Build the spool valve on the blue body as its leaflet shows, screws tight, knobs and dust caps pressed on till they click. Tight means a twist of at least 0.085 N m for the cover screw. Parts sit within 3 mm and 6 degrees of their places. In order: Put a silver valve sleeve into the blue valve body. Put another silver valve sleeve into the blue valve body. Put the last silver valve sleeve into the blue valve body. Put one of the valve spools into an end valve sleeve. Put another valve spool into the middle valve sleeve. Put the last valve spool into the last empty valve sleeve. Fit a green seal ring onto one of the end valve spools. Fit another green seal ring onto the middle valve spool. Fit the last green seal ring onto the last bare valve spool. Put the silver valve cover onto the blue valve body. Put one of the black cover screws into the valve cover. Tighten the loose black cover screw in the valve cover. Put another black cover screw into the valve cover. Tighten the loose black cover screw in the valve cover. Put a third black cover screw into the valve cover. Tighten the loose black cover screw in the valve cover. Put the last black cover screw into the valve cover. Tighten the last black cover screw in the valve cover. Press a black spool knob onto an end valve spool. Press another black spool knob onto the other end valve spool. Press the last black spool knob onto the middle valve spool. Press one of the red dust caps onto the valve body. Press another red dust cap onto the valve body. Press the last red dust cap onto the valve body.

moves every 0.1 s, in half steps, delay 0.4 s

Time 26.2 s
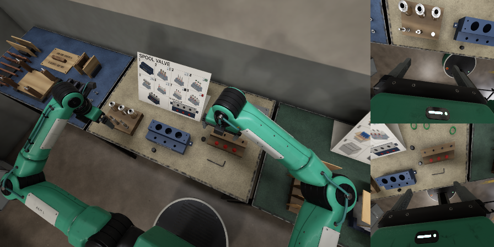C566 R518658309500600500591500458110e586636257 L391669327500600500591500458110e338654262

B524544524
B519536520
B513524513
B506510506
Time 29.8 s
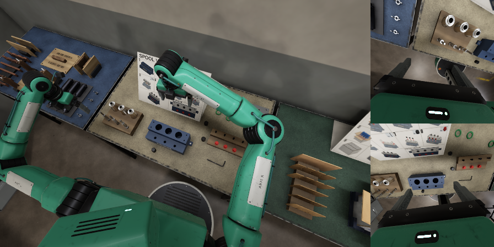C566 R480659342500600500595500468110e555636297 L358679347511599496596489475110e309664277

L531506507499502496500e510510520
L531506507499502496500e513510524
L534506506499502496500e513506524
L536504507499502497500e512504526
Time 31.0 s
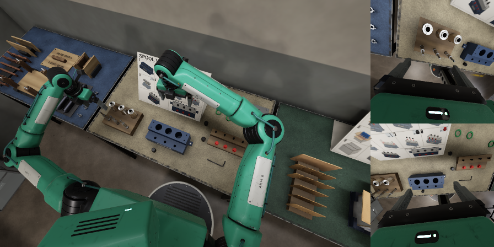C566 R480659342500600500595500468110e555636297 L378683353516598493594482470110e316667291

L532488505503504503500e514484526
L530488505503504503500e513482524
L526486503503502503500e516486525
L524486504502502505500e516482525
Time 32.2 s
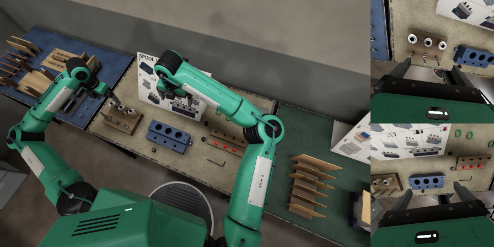C566 R480659342500600500595500468110e555636297 L394677358507600496593492464110e324656305

L508488501502500505500e507486511
Re497500501 L507490498503500503500e506486506
L505492498503500503500e505484504
L503492499e506490506
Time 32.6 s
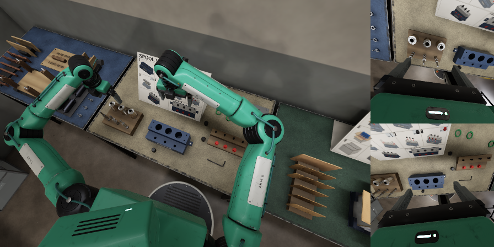C566 R480659342500600500595500469110e555636297 L397675359504600498593496464110e325652307

L503492499501500503500e505490504
L503494499501500503500
L503492499
hold
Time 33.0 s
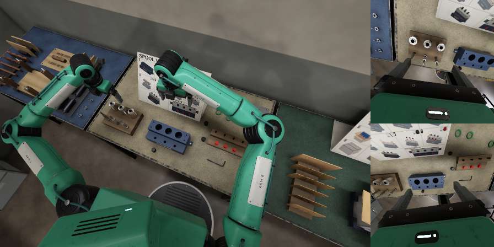C566 R480659342500600500595500469110e555636297 L397673359501600499593498464110e326649308

hold
hold
hold
hold
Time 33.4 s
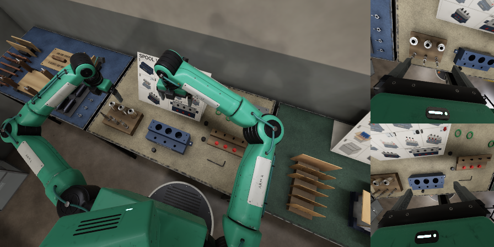C566 R480659342500600500595500468110e555636297 L398672359500600500593500464110e326648308

L502496494
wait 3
R519504488e522492491 L510518497502500501460
R542508479e549478477 L518540496502500501460
R569512468e574460459 L531562496500502500460
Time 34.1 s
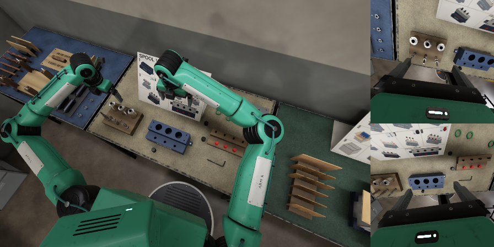C566 R480659342500600500595500468110e555636297 L398672359500600500593500464110e326648308

R585518460e586452444 L541578498500506500473
R594520458e590452435 L541586498
R595520456e585480437 L535582498500504500500
R593520455e581508442 L522566497500504500500
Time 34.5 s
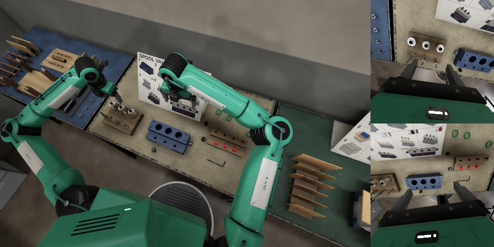C566 R488661338500600500595500469110e564631292 L401680359500600500593500463058e327649309

R593522455e576522443 L510550497
R593522455e574524437 L503532499
R593524455e569524433 L501518498
R594522453 L500508500
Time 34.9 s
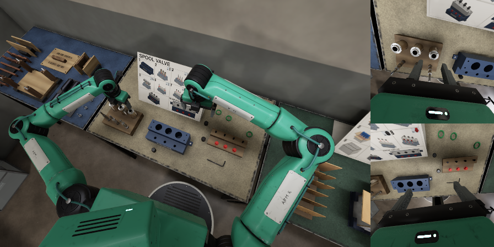C566 R507666330500600500595500469110e583627278 L408698359500600500592500460049e329654311

R594522453 L501504498
R595522454
R595522456
R593520455
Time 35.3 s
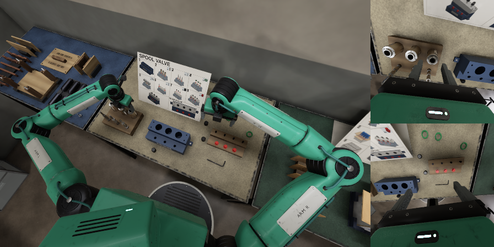C566 R527671320500600500595500469110e599631263 L408703359500600500592500460049e329656311

R590520456
R579518463e530514428
R563514472
R541508481
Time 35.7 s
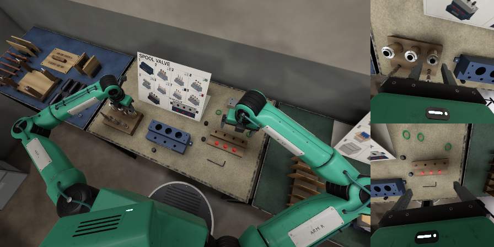C566 R547676311500600500595500469110e611638245 L409704359500600500592500460049e329656311

R524506485
R512502491
hold
hold
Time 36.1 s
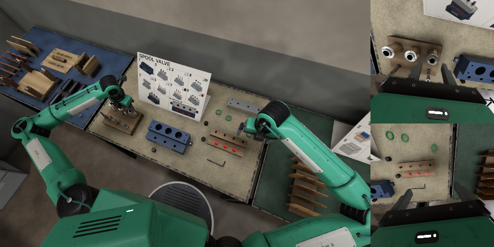C566 R561679305500600500595500469110e616640232 L409703359500600500592500460049e329656311

hold
hold
hold
R499496497 L498498499
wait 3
L501512498
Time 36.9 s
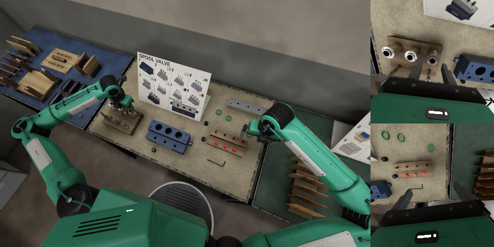C566 R563680304500600500595500468110e617641230 L409703359500600500591500460049e329656311

L501526498
L500536500
L500538500
L498534499
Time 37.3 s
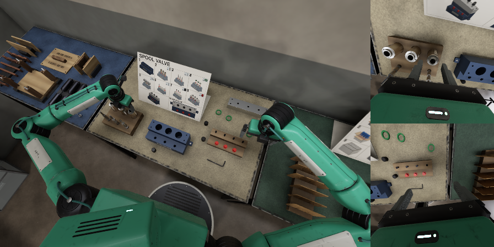C566 R563680304500600500595500468110e617641230 L408704359500600500592500460049e329656311

L499526497
L499516497
L499508497
L501504498
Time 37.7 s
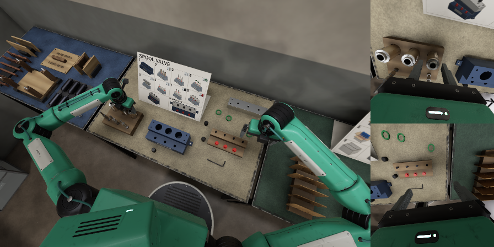C566 R563680304500600500595500469110e617641230 L408712360500600500592500460049e329658311

L501502498
hold
L499498497500500500460
L499498497500500500460
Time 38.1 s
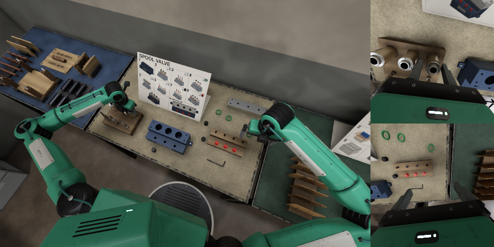C566 R563680304500600500595500469110e617641230 L408715360500600500592500460049e329659311

L501498498502500501460
L501498498502500501490
L499496497500500500490
L498488499500500500490
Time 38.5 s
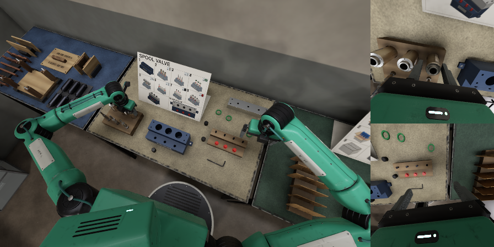C566 R563680304500600500595500468110e617641230 L408715360500600500592500460037e329659311

L500476500
L499462497
L499454497
L499456497
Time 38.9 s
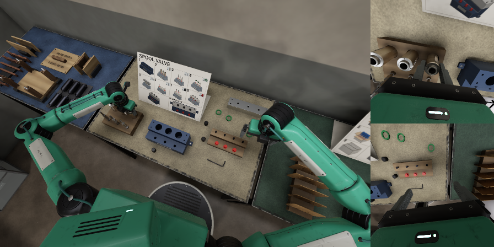C566 R563680304500600500595500468110e617641230 L408715360500600500591500460036e329659310

L498464499
L501474498
L501484498
L501492498
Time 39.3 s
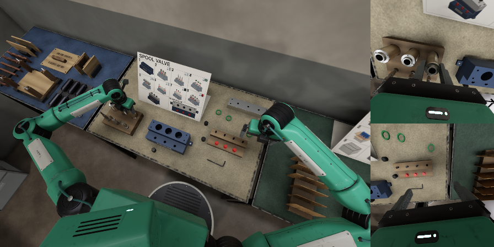C566 R563680304500600500595500468110e617641230 L408708360500600500592500460036e329657311

hold
hold
hold
L517484489500506500500
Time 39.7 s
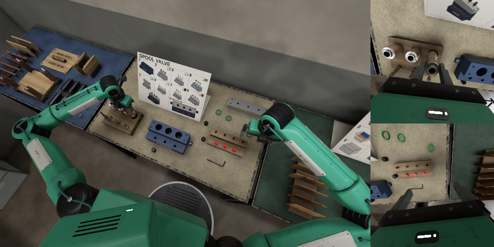C566 R563680304500600500595500468110e617641230 L408704360500600500592501460036e329656311

L535472479500514500500
L553462470500534500500
L564458466500554500500e538488537
L564462464500566500500e541484538
L560468464500570500500
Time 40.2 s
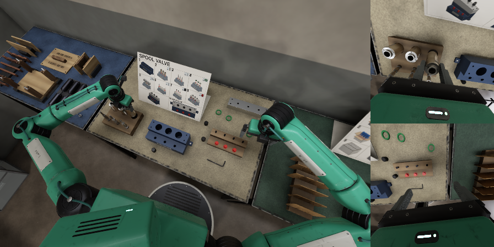C566 R562680304500600500595500468110e617641230 L410702359500600500590500457036e331656313

L559470466500572500500
L561472467500570500500
L562476465500570500500
L562478465500570500500
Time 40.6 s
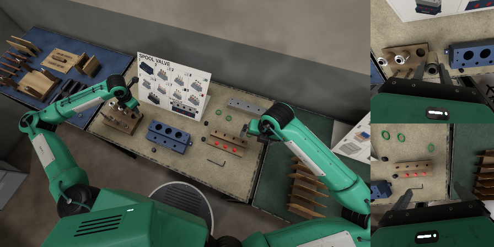C566 R563680304500600500595500468110e617642230 L423695352499600500566501425036e338654320

L562478465500570500500
L564480466500570500500
L564482464498570499500e560490534
L564484464498570499500
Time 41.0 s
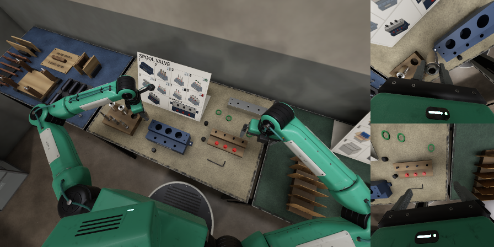C566 R563680304500600500595500469110e617642230 L436690345500600500519501402036e348653327

L564488464501570498500
L562494463501570498500e559486524
L562496465500570500500e565470521
L562500463500570500500e567478520
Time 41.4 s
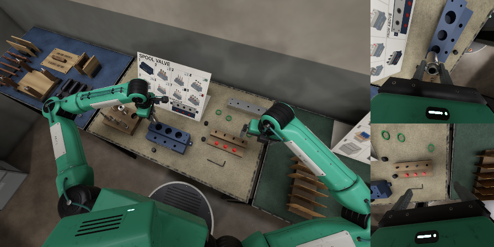C566 R563679304500600500595500468110e617641230 L450686338500600500467500406036e361651334

L567510463500566500500
L564518464500558500500
L546532472500538500500
L525538484501518498500
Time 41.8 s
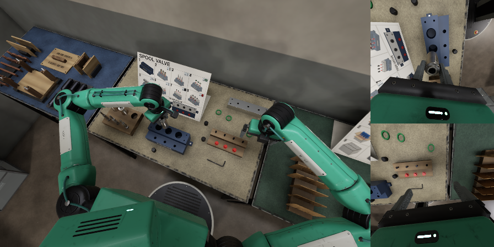C566 R563680304500600500595500469110e617641230 L464686330499600500424500435036e375647339

L507530492
L499518496
L496508499
L496504499
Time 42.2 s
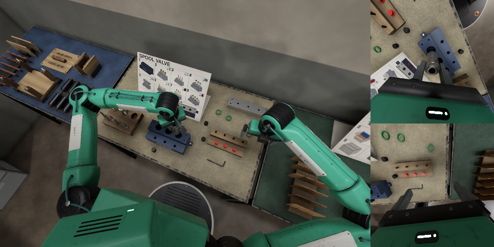C566 R563680304500600500595500468110e617641230 L476691324499600500406499466036e386651342

hold
hold
hold
hold
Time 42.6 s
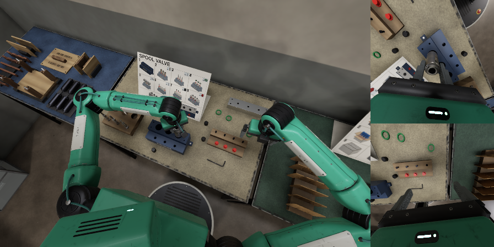C566 R563680304500600500595500469110e617641230 L476696324500600500406500467036e386653342

hold
L496498499
hold
hold
L498496499
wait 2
